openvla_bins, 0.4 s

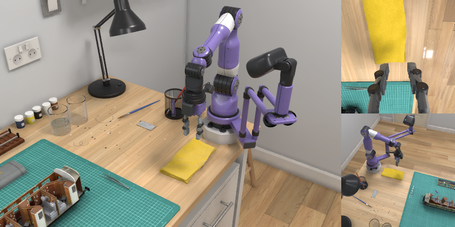R 67 58 1165, 0 85 52, 85 28 -45, 30. Camera 807, 0 -85 -52

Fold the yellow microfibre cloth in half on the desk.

124 122 123 128 128 128 94
